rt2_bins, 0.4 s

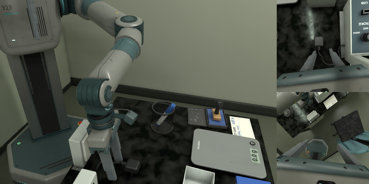R 511 -79 370, 0 0 -100, 0 -100 0, 128. L 774 96 28, 10 11 -99, 76 -65 0, 58. Camera 1210 -76 584, -73 42 -53, 49 87 1

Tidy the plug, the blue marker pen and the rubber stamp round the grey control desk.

0 128 128 128 128 128 128 0 132 141 131 147 110 117 134
